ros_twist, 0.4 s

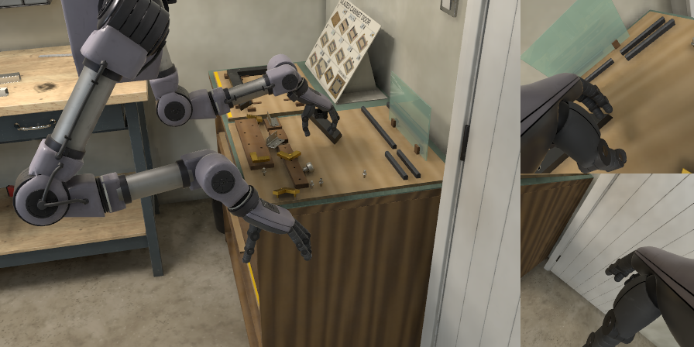R 256 -318 93, -1 -10 -100, 100 5 -2, 96, tips 15 -12 123, 26 105 124, 5 106 125, -16 106 122, -40 102 103. L 504 248 68, 0 1 -100, -100 0 0, 54, tips 15 -12 124, 24 -81 125, 5 -81 125, -11 -40 66, -27 -38 60. Base. Camera 85 -1258 843, 13 85 -51, 98 -18 -4

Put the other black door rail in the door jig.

right_twist: {linear: {x: 0.000, y: 0.000, z: 0.000}, angular: {x: 0.00, y: 0.00, z: 0.00}}
right_gripper: {position: 0.096}
right_thumb: {thumb_x: 0.000, thumb_y: 0.000, thumb_z: 0.000}
right_index: {index_x: 0.000, index_y: 0.000, index_z: 0.000}
right_middle: {middle_x: 0.000, middle_y: 0.000, middle_z: 0.000}
right_ring: {ring_x: 0.000, ring_y: 0.000, ring_z: 0.000}
right_little: {little_x: 0.000, little_y: 0.000, little_z: 0.000}
left_twist: {linear: {x: 0.036, y: 0.083, z: 0.019}, angular: {x: 0.00, y: 0.00, z: 0.09}}
left_gripper: {position: 0.054}
left_thumb: {thumb_x: 0.000, thumb_y: 0.000, thumb_z: 0.000}
left_index: {index_x: 0.000, index_y: 0.000, index_z: 0.000}
left_middle: {middle_x: 0.000, middle_y: 0.000, middle_z: 0.000}
left_ring: {ring_x: 0.000, ring_y: 0.000, ring_z: 0.000}
left_little: {little_x: 0.000, little_y: 0.000, little_z: 0.000}
cmd_vel: {linear: {x: -0.001, y: -0.001}, angular: {z: 0.000}}
